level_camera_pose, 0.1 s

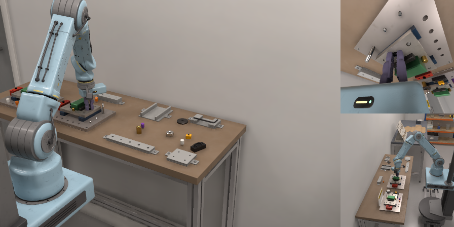R -338 687 1488, 0 100 0, -87 0 -50, 8. Base. Camera 743, 0 43 90, 100 0 0
R416672622500600500413500450008 B500500500

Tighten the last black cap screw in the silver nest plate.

R415672623500600500400500492000
